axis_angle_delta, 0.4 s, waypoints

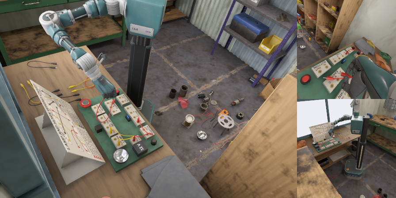R 453 -59 910, -12 7 -99, 39 92 2, 0, tips 18 35 106, 18 56 108, 6 44 63, -10 43 56, -22 42 51. Base. Camera 1211 182 1791, -67 -3 -74, -19 97 14

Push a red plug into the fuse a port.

position: 3.2 4.1 2.6; rotation: -0.35 -0.92 0.19 29.0; thumb: 0.0 0.5 -0.2; index: 0.0 -0.5 -0.2; middle: 0.0 0.0 0.0; ring: 0.0 0.0 0.0; little: 0.0 0.0 0.0
